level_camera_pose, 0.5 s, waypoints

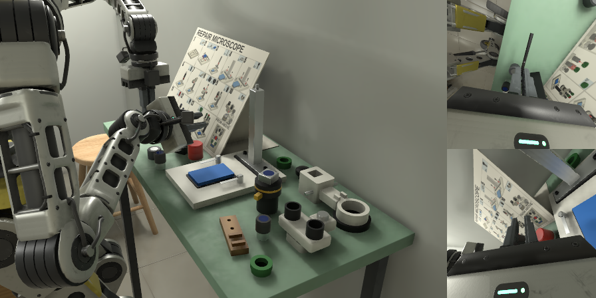R -61 361 874, 58 23 78, 38 77 -51, 13. L -196 381 982, 0 100 -8, 80 5 60, 5. Base. Camera 484, 0 44 90, 100 1 0
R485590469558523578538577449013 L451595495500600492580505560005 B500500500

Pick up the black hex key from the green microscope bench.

R485590469558524578538577449013 L470579494512593465542527586000
